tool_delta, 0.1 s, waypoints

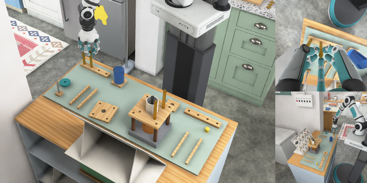R -234 1196 1484, 1 100 0, 37 0 -93, 24, tips 0 -20 146, 19 -6 147, 12 16 147, -12 16 147, -19 -6 146. Base. Camera 1333, 1 71 70, 100 -2 0

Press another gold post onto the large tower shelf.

R500501515500500500499t500500500i500500500m500500500r500500500l500500500 B500500500
